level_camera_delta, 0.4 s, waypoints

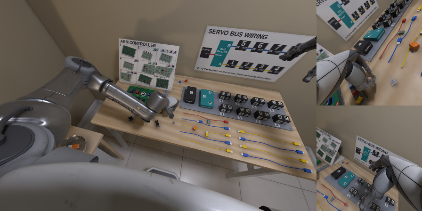R 485 253 349, -30 95 2, 8 0 100, 104, tips 9 -10 133, 25 112 135, 6 113 135, -11 113 131. L 83 612 388, 2 100 2, -68 3 -73, 11, tips 15 -31 135, 16 -70 135, 7 -47 80, -11 -43 71. Base. Head 14 54. Camera 642, 0 82 58, 100 0 0

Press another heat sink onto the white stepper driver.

R500500499m500500500 L500516499500500500489t501494500i501505500m500500500r500499500 B500500500 E500500
